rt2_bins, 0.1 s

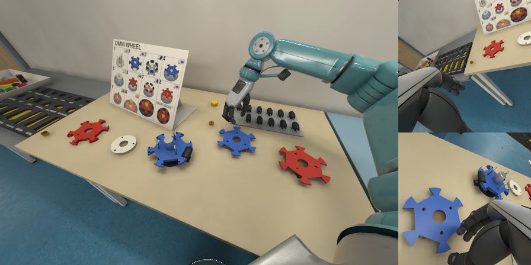R 517 -319 75, 3 -26 -96, -10 96 -27, 31, tips 15 24 125, 24 70 126, 7 70 125. L 331 437 268, 0 0 -100, -100 0 0, 96, tips 15 12 123, 21 -106 124, 4 -106 125. Base. Head -23 44. Camera 202 -31 383, 66 -27 -70, -38 -92 0

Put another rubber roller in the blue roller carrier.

0 132 118 128 134 129 101 171 128 128 128 128 128 128 128 128 128 128 128 128 128 128 128 0 128 128 128 128 128 128 128 128 128 128 128 128 128 128
